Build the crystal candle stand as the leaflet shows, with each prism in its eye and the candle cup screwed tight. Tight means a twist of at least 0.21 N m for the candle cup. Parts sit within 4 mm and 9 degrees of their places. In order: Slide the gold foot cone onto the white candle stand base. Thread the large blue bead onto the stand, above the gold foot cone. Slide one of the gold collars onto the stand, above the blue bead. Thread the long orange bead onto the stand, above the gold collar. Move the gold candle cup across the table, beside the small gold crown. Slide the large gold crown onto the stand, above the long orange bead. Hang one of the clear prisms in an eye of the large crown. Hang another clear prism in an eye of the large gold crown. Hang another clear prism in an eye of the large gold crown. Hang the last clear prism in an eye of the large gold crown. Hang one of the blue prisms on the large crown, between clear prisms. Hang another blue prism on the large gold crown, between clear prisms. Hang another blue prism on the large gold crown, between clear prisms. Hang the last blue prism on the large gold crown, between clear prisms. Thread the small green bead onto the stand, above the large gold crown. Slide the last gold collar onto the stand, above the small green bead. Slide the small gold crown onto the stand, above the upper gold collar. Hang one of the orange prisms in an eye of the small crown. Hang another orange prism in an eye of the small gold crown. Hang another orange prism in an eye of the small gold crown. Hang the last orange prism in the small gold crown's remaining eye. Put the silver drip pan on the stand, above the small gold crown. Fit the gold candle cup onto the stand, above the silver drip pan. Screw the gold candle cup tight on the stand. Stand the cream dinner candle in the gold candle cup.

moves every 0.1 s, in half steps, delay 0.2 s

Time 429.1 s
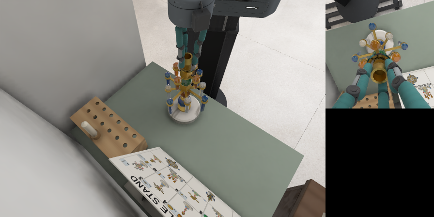C559 R512599351500600500595500468031e544486380

R500504500500544500500
R500504500500544500500
R500504500500544500500
R500504500500540500500
R500504500500524500500
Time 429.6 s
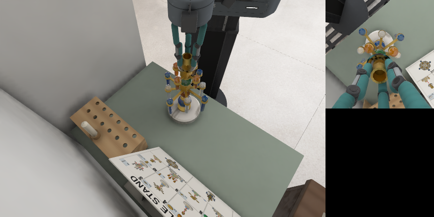C559 R512599351500600500575500434031e545486380

hold
hold
R500504500500518500500
R500504500500536500500
R500504500500544500500
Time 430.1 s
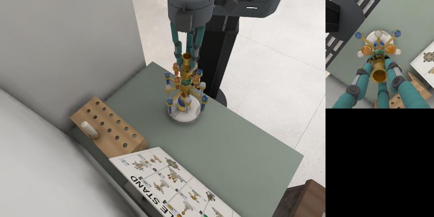C559 R512599351500600499564500423031e545486380

R500504500502544499500
R500504500502542499500
R500504500500542500500
R500504500500544500500
R500504500500540500500
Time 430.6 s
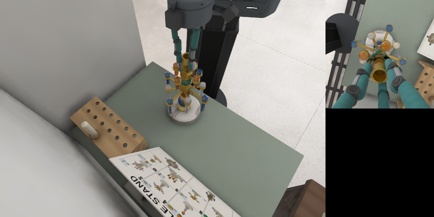C559 R512599351500600500529500404031e546487379

R500504500500526500500
hold
hold
R500502500500518500500
R500502500500536500500
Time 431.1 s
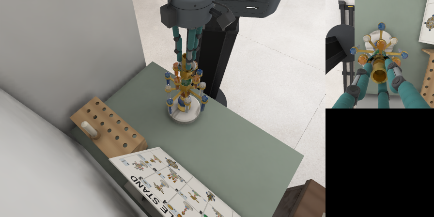C559 R512599351500600500509500400031e546487379

R500502500500542500500
R500504500500542500500
R500504500500542500500
R500504500500542500500
R500504500500544500500
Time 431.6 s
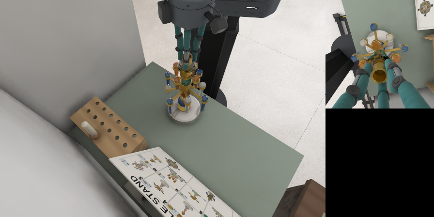C559 R512599350500600500473500404031e546487379

R500504500500542500500
R500504500500526500500
hold
hold
R500502500500518500500
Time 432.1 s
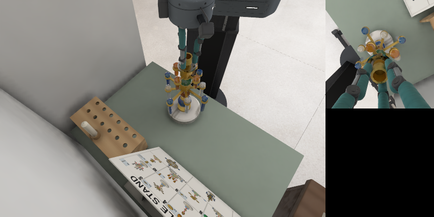C559 R512599351500600500448500415031e547487379

R500502500500536500500
R500502500500542500500
R500502500500542500500
R500502500500544500500
R500504500500544500500
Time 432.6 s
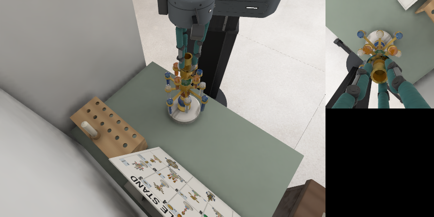C559 R512599351500600500426500432031e547487379

R500504500500544500500
R500502500500540500500
R500502500500524500500
hold
R500502500500502500500
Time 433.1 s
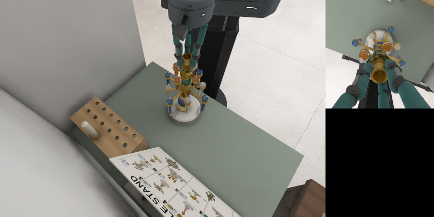C559 R512599351499600500408499462031e547488379

hold
hold
R500502500500518500500
R500502500500536500500
R500504500500542500500
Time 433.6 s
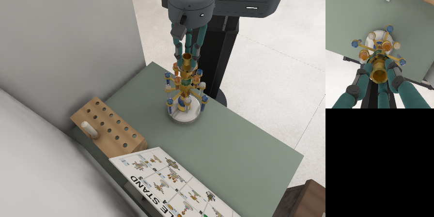C559 R512599351499600500406499467031e547488379

R500504500500542500500
R500504500500542500500
R500504500499544498500
R500504500499544498500
R500502500500540500500
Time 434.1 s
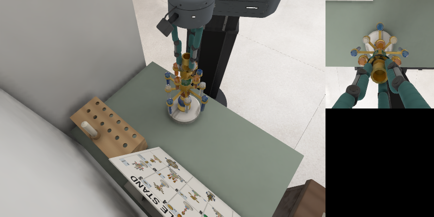C559 R512599351500600500400500506031e547488379

R500502500500526500500
hold
hold
R500502500500516500500
R500502500500534500500
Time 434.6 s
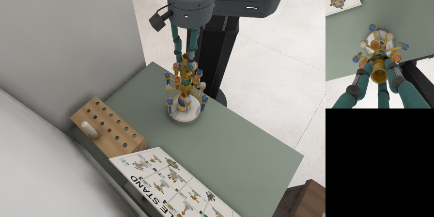C559 R512600351500600500403500526031e547488379

R500502500500542500500
R500502500500544500500
R500502500500544500500
R500502500500542500500
R500504500500542500500
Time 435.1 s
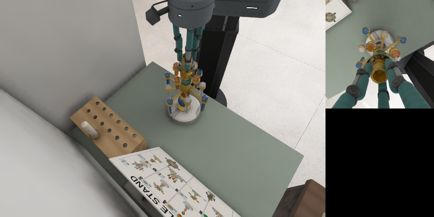C559 R512600351500600500419500558031e548488379

R500504500500540500500
R500504500502526499500
hold
hold
R500502500500500500514
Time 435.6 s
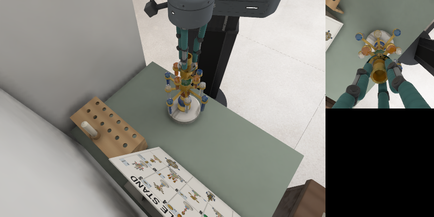C559 R512600351500600500437500578031e548488379

R500500500
hold
R500498500500496500500
R502498499500482500500
R502500499500464500500
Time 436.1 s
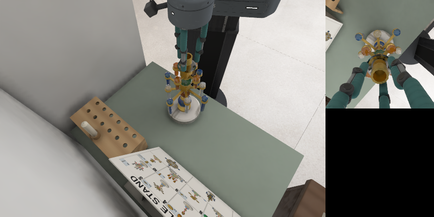C559 R512599351500600501437500577045e548488379

R500500500500438500500
R500500500500416500500
R500500500500406500500
R499500498500402500500
R498500501499402498500
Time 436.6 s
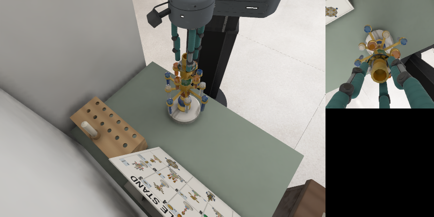C559 R512599351500600501404500527045e547488379

R500500500499404498500
R500500500500404500500e503502501
R500500500500402500500e504502500
R502500499500402500500
R500500500500402500500
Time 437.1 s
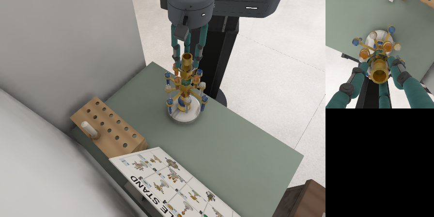C559 R512599351500600500420500440045e547488379

R498500501500404500500
R498500501500402500500
R500500500500402500500
R500500500500404500500
R500500500499404498500
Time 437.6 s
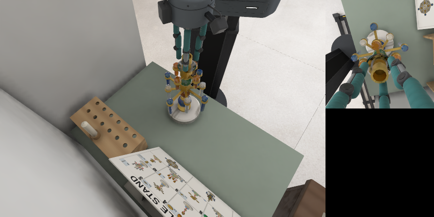C559 R512599351499600500498500400045e547487379

R500500500501402497500
R500500500500402500500
R500500500500402500500
R500500500500404500500
R500500500500404500500
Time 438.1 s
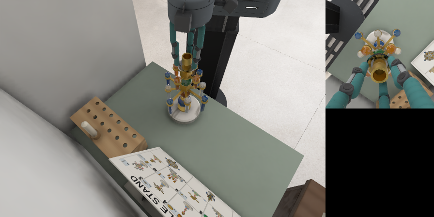C559 R512599351500600500578500438045e545486380

R500502500500404500500
R500500500500402500500
R500500500500402500500
R500500500502402499500
R500500500502402499500
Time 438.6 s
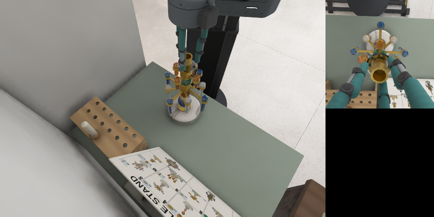C559 R512599351500600500597500523045e544486381

R500500500500404500500
R500500500500404500500e498500504
R500500500500404500500e497500502
R500500500500402500500e493500504
R498500501500406500500
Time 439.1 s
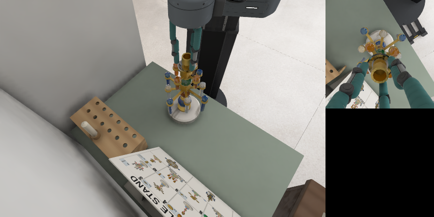C559 R512599351500600500541500591045e542485382

R498500501500428500500
R500500500499452498500
R502500499499476498500
R500500500500492500500
hold
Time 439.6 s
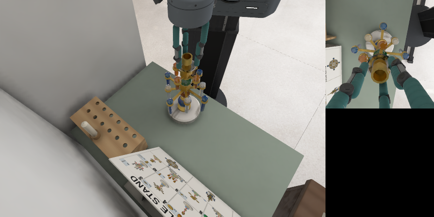C559 R512599351500600500485500599045e540485383

hold
R500500500500502500484
hold
hold
hold
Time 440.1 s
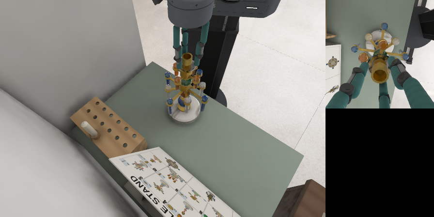C559 R512599351500600500485500599040e540485383

hold
hold
R500500500500500500497
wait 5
R500502500500520500500
R500502500500542500500
R500502500500550500500
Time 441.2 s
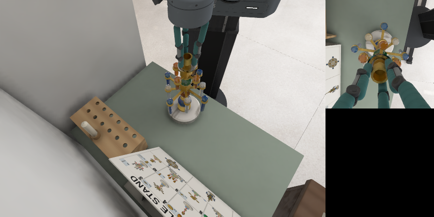C559 R512599351500600500486500599031e540485383

R500504500500548500500
R500504500500532500500
hold
hold
R500504500500522500500
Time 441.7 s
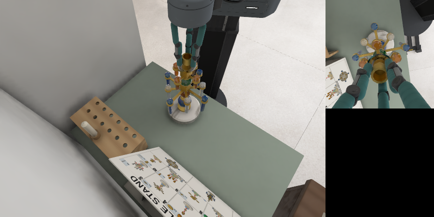C559 R512599351500600500522500597031e541485382

R500504500500542500500
R500504500500550500500
R502504499500548500500
R502504499502532499500
hold
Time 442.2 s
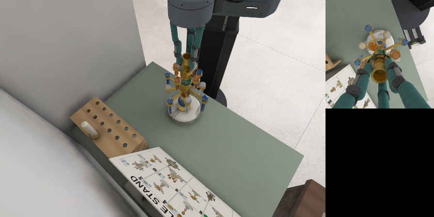C559 R512599351500600500549500587031e542485382

hold
R502504499500522500500
R502504499500544500500
R502504499500552500500
R500504500500548500500
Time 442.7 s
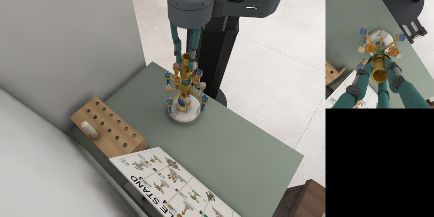C559 R512599351500600500566500576031e542486381

R500504500500530500500
hold
hold
R500504500500522500500
R500504500500544500500
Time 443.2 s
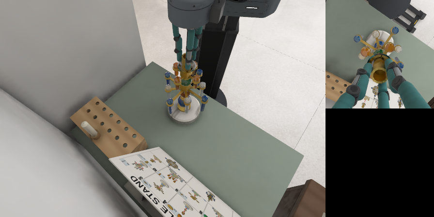C559 R512599351500600500584500555031e543486381

R500504500500552500500
R500504500500548500500
R500504500500532500500
hold
hold
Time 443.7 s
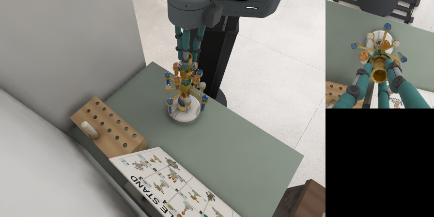C559 R512599351500600500598500521031e543486380

R500504500500522500500
R500504500500544500500
R500504500500552500500
R500504500500548500500
R500504500500532500500
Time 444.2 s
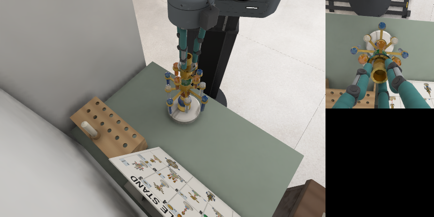C559 R512599351500600500600500499031e544486380

hold
hold
R500504500500522500500
R500504500500544500500
R500504500500552500500
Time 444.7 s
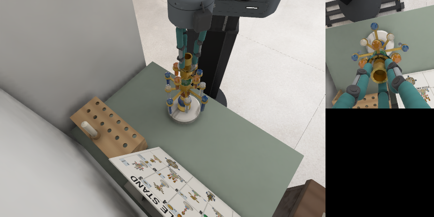C559 R512599351500600500598500479031e544486380

R500504500500548500500
R500504500500532500500
hold
hold
R500504500500522500500
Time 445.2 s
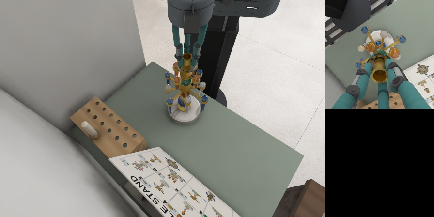C559 R512600351500600500584500446031e545486380

R500504500500544500500
R500502500500552500500
R500502500500550500500
R500502500500532500500
hold
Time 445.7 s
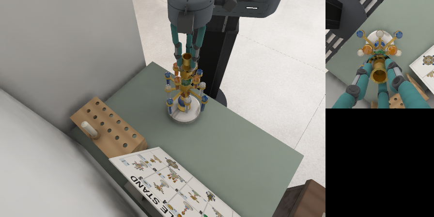C559 R512600351500600500565500424031e545487379

R500502500500504500500
hold
hold
R500502500500522500500
R500502500500542500500
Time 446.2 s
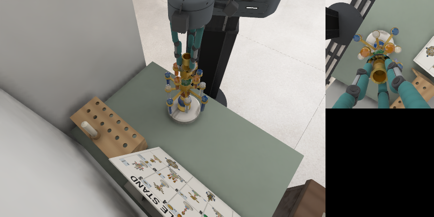C559 R512600351500600500557500418031e545487379

R500502500500552500500
R500500500500550500500
R500500500500532500500
hold
hold
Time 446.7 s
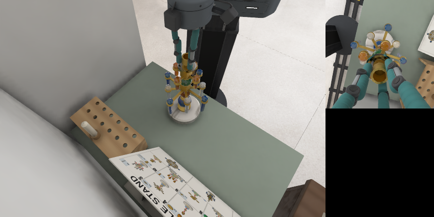C559 R512600351500600500525500403031e545487379

R500500500500522500500
R500500500500544500500
R500500500500552500500
R502500499500548500500
R500500500500532500500
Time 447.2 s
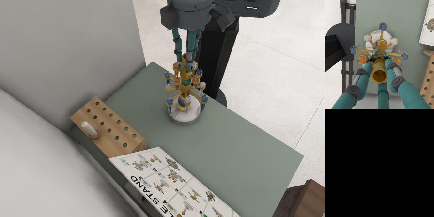C559 R512600351500600500503500400031e545487379

hold
hold
R500500500500500500493
hold
hold
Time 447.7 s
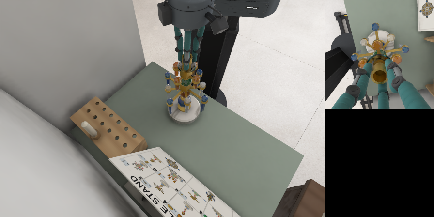C559 R512600351500600500484500401031e546487379

hold
hold
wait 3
R500502500500518500500
R500502500500534500500
R500502500500544500500
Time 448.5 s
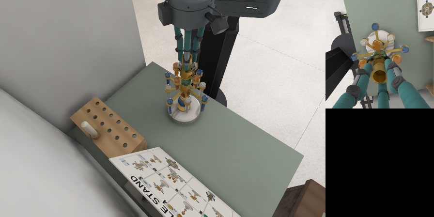C559 R512600351500600500483500401030e546487379

R500504500500542500500
R500504500500528500500
hold
hold
R500502500500522500500
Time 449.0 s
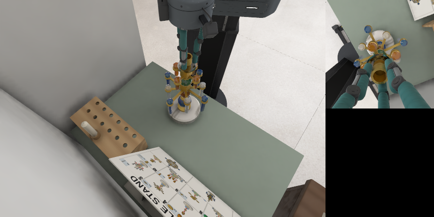C559 R512600351500600500456500410030e546487379

R500502500500538500500
R500502500500546500500
R500502500500542500500
R500502500500528500500
hold
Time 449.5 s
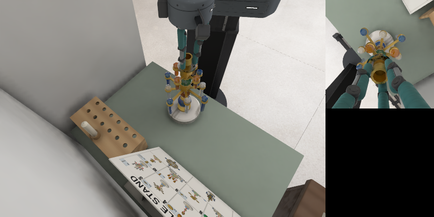C559 R512600351500600500436500423030e546487379

hold
R500500500500504500517
hold
hold
R500498500
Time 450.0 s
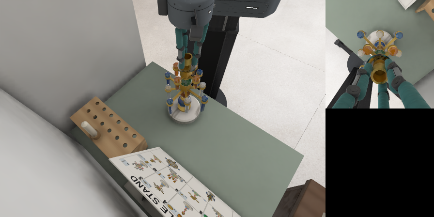C559 R512600351500600500430500429034e546487379

R500490500
R500482500
R500468500
R500458500
R500462500
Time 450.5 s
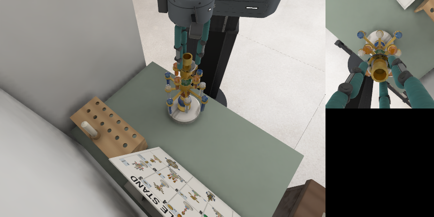C559 R512597351500600500429500429048e548487381

R500474500
R500486500
hold
hold
hold
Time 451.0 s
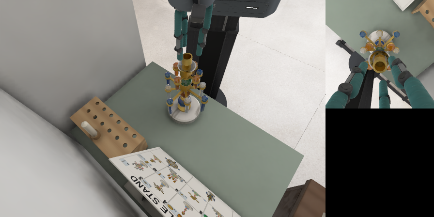C559 R512590351500600500429500429048e551486383

R494500497500496500500
R485498495500492500500
R474498487500484500500
R464498482500476500500
R454496481500470500500
